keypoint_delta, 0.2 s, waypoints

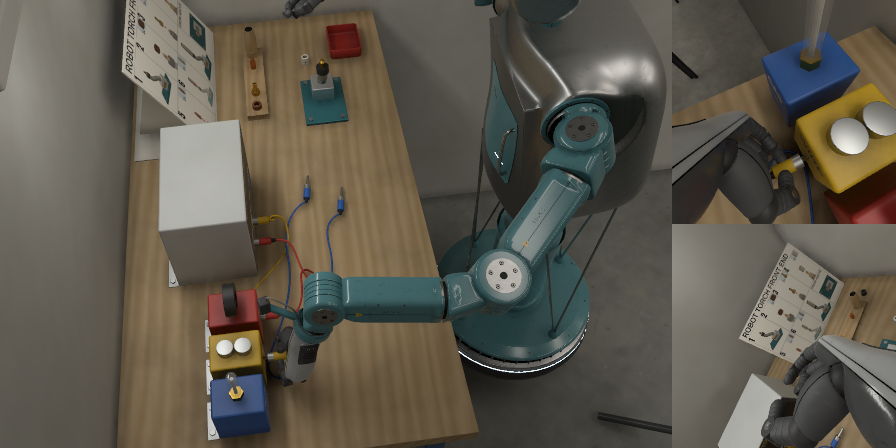R -108 869 1123, -59 24 -77, -54 59 60, 13, tips 17 27 106, 17 67 108, 6 43 74. L -136 1203 593, -44 76 48, -10 -57 81, 2, tips 16 -35 105, 18 -58 108, 7 -45 63. Base. Camera 1244, -2 80 59, 100 3 0

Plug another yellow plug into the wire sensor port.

R498501500501500500501500500t500500500i500500500m500500500 L489498502499502496498497503t504483491i504518487m500500500 B500500500
